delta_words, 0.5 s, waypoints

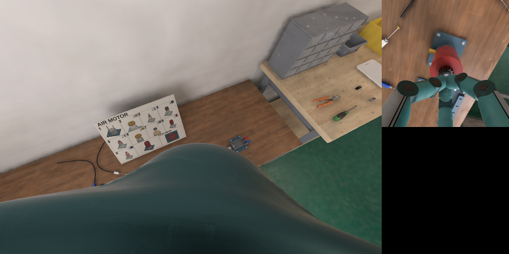R -338 808 33, 0 100 0, 22 0 -97, 0, tips 0 -5 152, 6 3 151, -5 3 152. Base. Camera 957, 0 90 44, 100 0 0

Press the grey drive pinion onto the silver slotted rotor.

R up 12 open 44t500469500i526515501m474515500 B500500500
